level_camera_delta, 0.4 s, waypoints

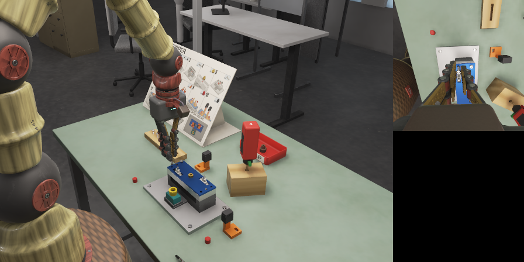R -79 606 907, 0 100 -1, 80 1 60, 10. Camera 735, 0 51 86, 100 0 0

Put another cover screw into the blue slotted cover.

R499500498500500500497
